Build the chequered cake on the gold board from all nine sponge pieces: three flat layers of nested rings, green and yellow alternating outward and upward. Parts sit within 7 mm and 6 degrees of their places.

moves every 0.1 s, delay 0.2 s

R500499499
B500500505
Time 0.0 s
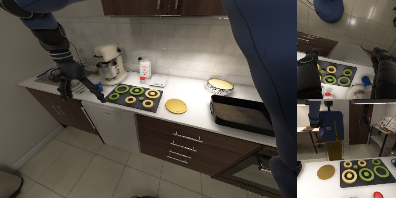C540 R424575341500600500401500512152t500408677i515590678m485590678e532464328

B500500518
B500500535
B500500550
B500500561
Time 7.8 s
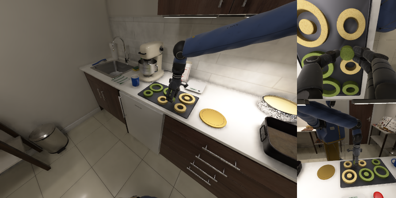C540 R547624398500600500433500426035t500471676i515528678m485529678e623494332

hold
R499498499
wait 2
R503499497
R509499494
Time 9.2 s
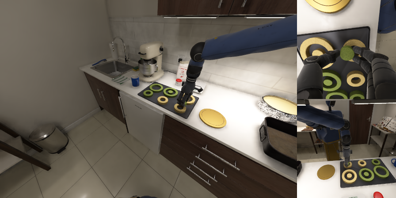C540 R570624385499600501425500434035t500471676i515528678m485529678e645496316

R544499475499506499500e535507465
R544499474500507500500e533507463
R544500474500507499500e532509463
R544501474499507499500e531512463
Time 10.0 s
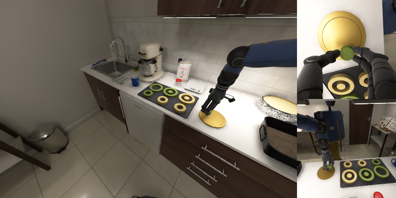C540 R606626365499600500413500450035t500471676i515528678m485529678e671503286

R510500493499503499500
hold
hold
hold
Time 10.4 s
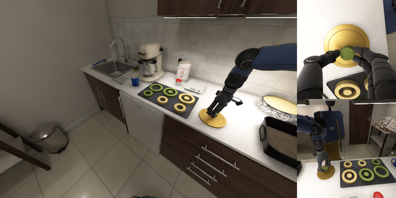C540 R611626362500600500411500454035t500471676i515528678m485529678e674505282

R499506499
R499512500t500505499i500496500m500495499
R499512500t500502500i500499500m500498500
R498506500t500499500i500501500m500501500
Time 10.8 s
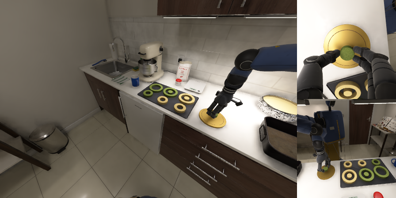C540 R611629362500600500411500454035t500471676i515528678m485529678e674506283

Rt500498500i500502500m500502500
Rt500497500i500504500m500504500
R499499499t500496500i500505500m500504500
Rt500494500i500506500m500505500
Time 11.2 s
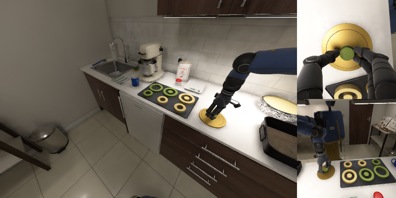C540 R611631363500600500411500454040t500468676i515530678m485531678e674507284

Rm500504500
hold
hold
R499498500
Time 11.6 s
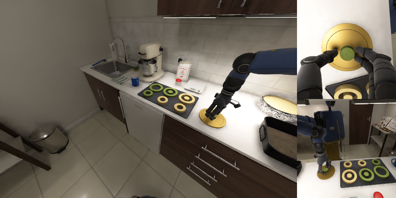C540 R611631363500600500411500454051t500462677i515536678m485536678e675507284

hold
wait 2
R498491499t500498500i500502500m500502500
R497484500t500496500i500504500m500504500e501494495
R490478504500502500500t500488500i500512500m500512500e495489501
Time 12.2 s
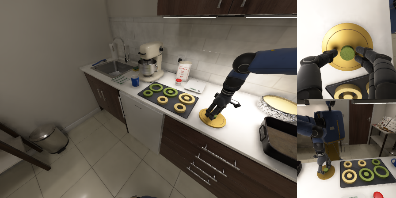C540 R611631363500600500411500454052t500462677i515536678m485536678e674506284

R480478509500504500500t500481500i500519500m500519500e489487511
R467482516500505500500t500481500i500519500m500519500e481487524
R457488522500506500500t500488500e475488534
R452493524500506500500e471491539
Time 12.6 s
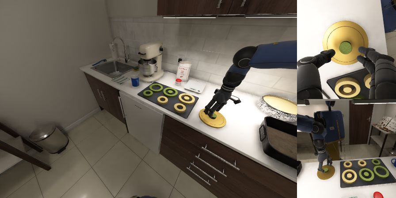C540 R606623366500600500410500457081t500447677i515551678m485551679e669501288

R452495525500506500500e470493539
R453497524501507500500e469496538
R452497524501507501500e469498536
R452498524501506501500e468500535
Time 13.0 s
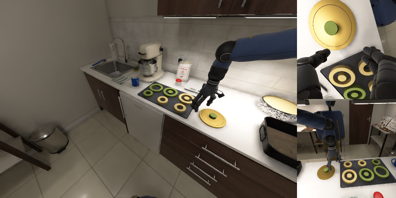C540 R587621376501600499406500465097t500439677i515559678m485559678e656496305

R452499524501506501500e466501535
R452500524501506500500e465502535
R452501524500506500500e464504534
R452501524500506501500e464505532
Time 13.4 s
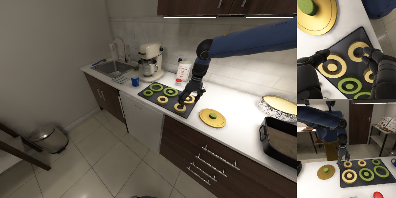C540 R568621386500600500403500474098t500439677i515559678m485559678e641495320

R453502524501507501500e464506530
R453501524501507500500e462507529
R453502523501506500500e461509528
R458502520501506500500e466509524
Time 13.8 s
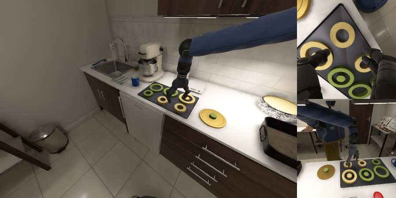C540 R549622397500600500401500484098t500439677i515559678m485559678e624497333

R466502516501506501500e473508519
R476501512501505501500
R483500508501504500500
R491500503
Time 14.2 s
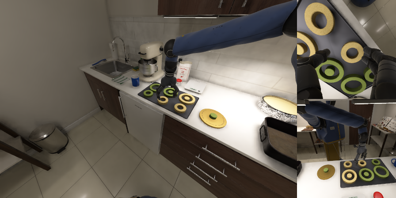C540 R533623405500600500400500493098t500439677i515559678m485559678e612499341

R496499500
hold
hold
R499507500
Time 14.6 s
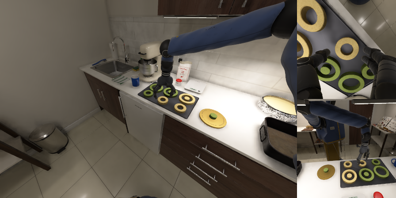C540 R530624406500600500400500495098t500439677i515559678m485559678e610499342

R499516500
R499521500
R499518499t500505500i500496500m500496500
R499512499t500513500i500488500m500489500
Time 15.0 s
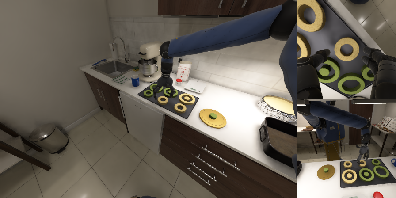C540 R530628407500600500400500495098t500439677i515559678m485559678e610503344

R499505499i500488500m500489500
R499501499i500488500m500488500
R499501499t500499500i500499500m500500499
R499501499t500503500i500498500m500499500
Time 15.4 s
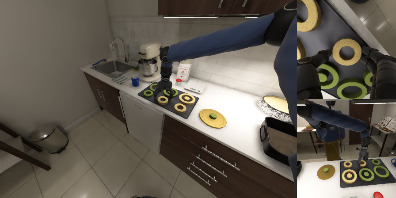C540 R530633407500600500400500495082t500448677i515552678m485552678e610505344

R499502499t500508499i500496499m500497499
R499500499t500509499i500495500m500495500
R499498499t500509499i500493500m500494500
R499493499e499497499
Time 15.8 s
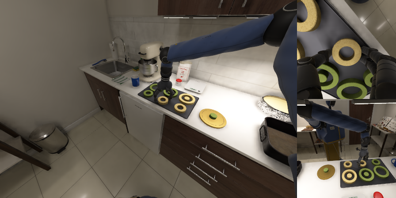C540 R530633407500600500400500495081t500448677i515551678m485551678e610506345

R499487499e499493497
R498478499e500489495
R498475499e500489495
R499482499e500493497
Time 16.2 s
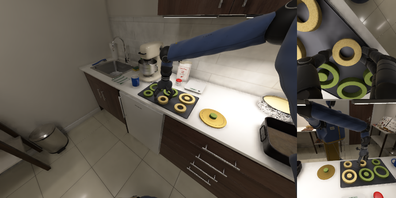C540 R530630406500600500400500495081t500448676i515552678m485551678e610502343

R499493499
hold
hold
R506498495
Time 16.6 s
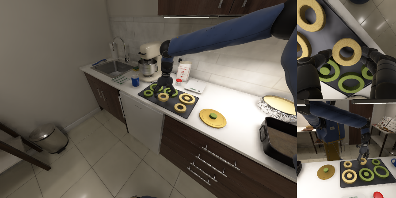C540 R530624407500600500400500495081t500448676i515552678m485551678e610500342

R514498491
R524497486500499500500
R531497482e529499484
R539497477500498500500e537497478
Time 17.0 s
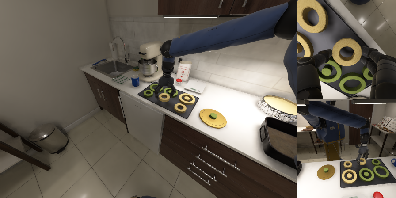C540 R534624404500600500400500495081t500448676i515552678m485551678e616500339

R545497474e541498474
R547495473499498500500e543499471
R548496473499498500500e543501469
R548496473499498500500e541501468
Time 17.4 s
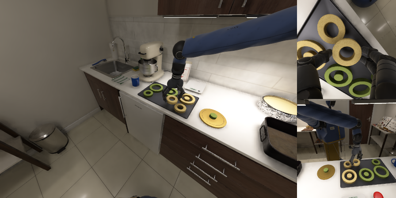C540 R551623395500600501400500493081t500448676i515552678m485551678e632498328

R548496473499498499500e540501466
R548496473499498499500e538502465
R548496473499498499500e539505463
R548497473499498500500e537506462
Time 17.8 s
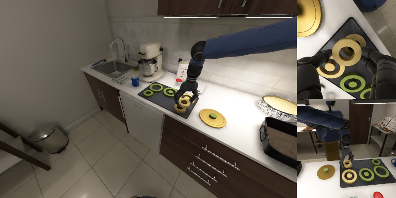C540 R571622384499600500401500489081t500448676i515552678m485551678e649498313

R548498473500498500500e536508460
R547499472500498499500e534509460
R546499473499498499500e531511461
R541500477499498499500e526511465
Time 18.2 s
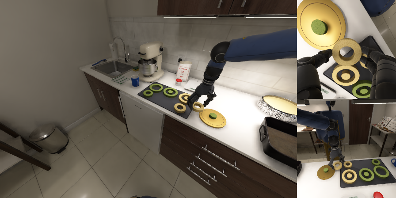C540 R591622373499600501401499486081t500448676i515551678m485551678e665501296

R534500481499498499500e521511471
R524501485499498499500e515508480
R515500490
R507499495
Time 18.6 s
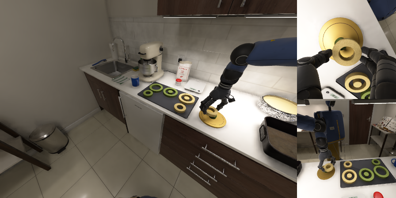C540 R608622365499600500401499483081t500448676i515551678m485551678e674504283

R502499498
hold
hold
R499502499
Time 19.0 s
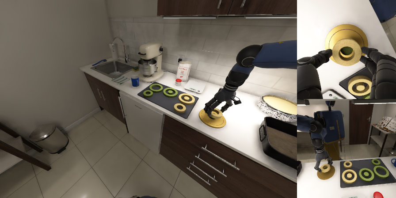C540 R611623363499600499402499483081t500448676i515551678m485551678e675505282

R499506499
R499508499
R499509499
R499509499
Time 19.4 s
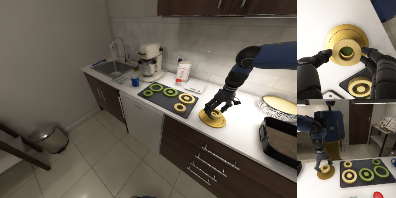C540 R611625363500600499402500483081t500448676i515551678m485551678e675506282

R499510499t500506500i500494500m500495500
R499508499t500502500i500498500m500498500
R499506499t500499500i500501500m500501500
R499503499t500498500i500502500m500502500
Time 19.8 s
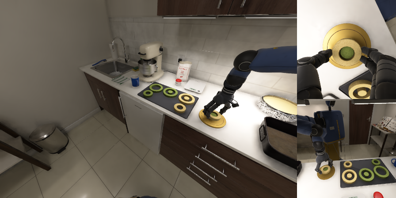C540 R611630363500600499402500483081t500448677i515552678m485551678e675509284

Rt500497500i500504500m500504500
Rt500496500i500505500m500505500
Rt500493500i500506500m500506500
hold
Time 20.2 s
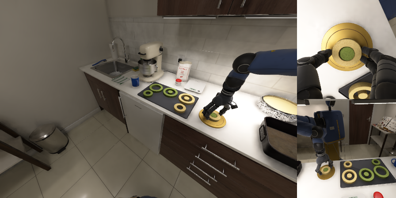C540 R611631363500600499402500483087t500445677i515554678m485554678e676509284

R498498499t500497500i500502500
R498492499t500497500i500503500m500503500
R498485500t500498500e499493496
R494479506501499500500t500490500i500510500m500510500
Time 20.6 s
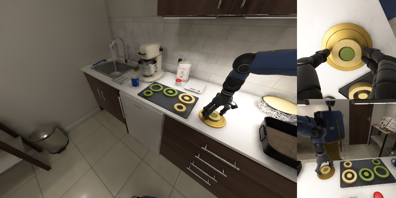C540 R611631363500600499402500483097t500439677i515559678m485559678e675509284

R486477514t500483500i500517500m500518500
R476481525500498500500t500484500i500519499m500520499
R469487535t500487500i500513499m500513499
R465493540500498499500t500492500e468488543
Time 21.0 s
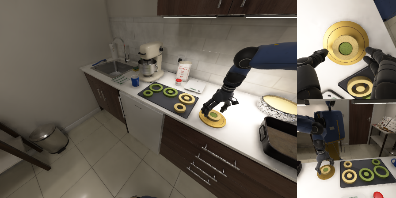C540 R608623367499600500402500482124t500426677i515572679m485573679e671503288

R464495540500498500500t500495500m500502500e466490542
R464496539501498500500t500499500e467494540
R464497539501498500500t500501500e467498538
R464498540501498500500e466500538
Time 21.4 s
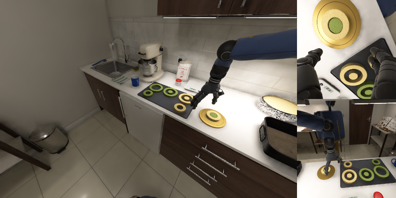C540 R594621383500600499402500479144t500415677i515581678m485582678e657499305

R464500540501498500500e465502537
R464500540501498500500e465503535
R464501539501498500500e463505534
R464501540501498500500e462506533
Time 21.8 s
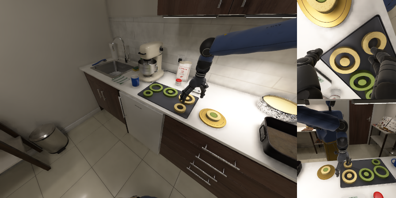C540 R580621400500600499403500476142t500417677i515581678m485582678e641498321

R464501540502498500500e461507532
R464501540502497500500e459508531
R465502539e458510530
R468502535501498500500e461510526
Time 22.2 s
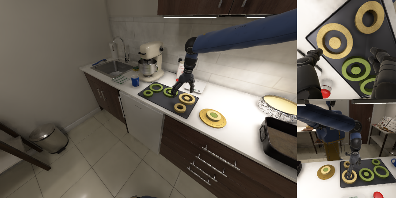C540 R565622417500600500404500473142t500417677i515581678m485582678e624500335

R473502529501498500500e466510522
R480501521e474509516
R486500515501499500500e482507511
R492500507501499500500
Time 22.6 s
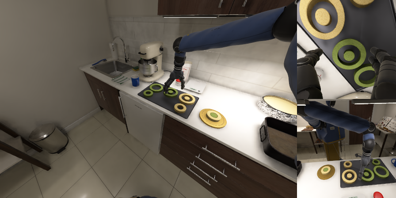C540 R553624431500600500405500470142t500417677i515581678m485582678e609502343

hold
hold
hold
R500506499
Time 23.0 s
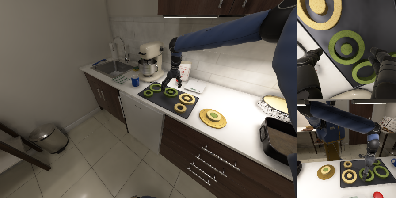C540 R551624434500600500405500469142t500417677i515581678m485582678e607503345

R500514499
R500519499
R499517500t500504500i500495500m500495500
R499512499t500512500i500488500m500488500
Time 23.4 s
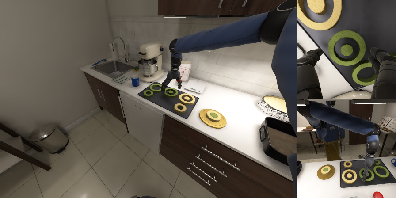C540 R551628434500600500405500469142t500417677i515581678m485582678e608506346

R499506498i500488500m500488500
Rt500508500i500488500m500488500
R499500499t500497501i500499501m500500501
Rt500501502i500498501m500499501
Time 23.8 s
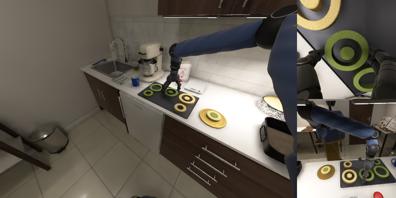C540 R551633434500600500405500469126t500424676i515573678m485573678e608509346

R499500499t500506502i500496501m500498501
Ri500496501m500495501
R499498499t500509501i500493501m500492501
R499493499t500509501i500492501
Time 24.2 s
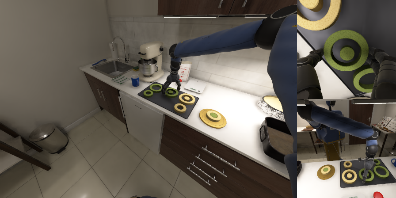C540 R551633434500600500405500469126t500423678i515572678m485572678e608509347

R499486499
R499477499
R498473499e495487496
R498480499
hold
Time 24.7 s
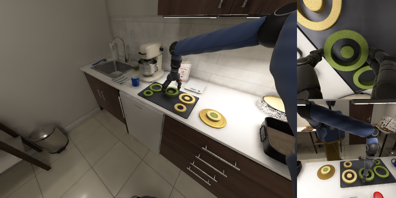C540 R551627434500600500405500469125t500424677i515572678m485571678e608504345

hold
hold
hold
hold
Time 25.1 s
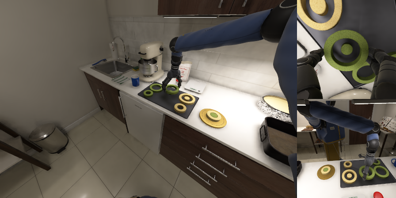C540 R551624434500600500405500469125t500424677i515572678m485571678e607503345

R499497498
hold
hold
hold
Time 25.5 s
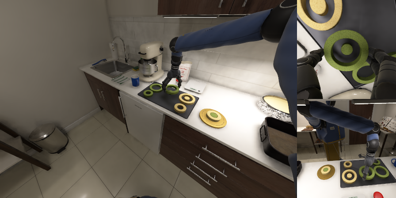C540 R551624434500600500405500469125t500424677i515572678m485571678e607503344

R504499493
R510498486
R517497477
R522497471
R529497464500501500500
